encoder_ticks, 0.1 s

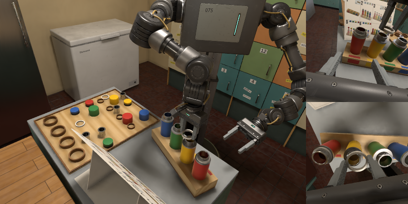R joints 92 12 -113 85 -68 4 24, 548 -118 970, -1 0 -100, -65 -76 1, 50. L joints 26 34 -52 99 -21 -10 41, 544 72 931, 52 -77 -37, -83 -56 0, 74. Torso joints 855. Base. Camera 1185 -211 1550, -82 -7 -57, -11 99 3
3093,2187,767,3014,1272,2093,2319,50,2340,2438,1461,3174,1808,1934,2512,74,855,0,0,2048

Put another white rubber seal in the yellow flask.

3081,2165,763,2984,1281,2091,2313,40,2340,2438,1461,3175,1808,1932,2512,74,855,0,0,2048
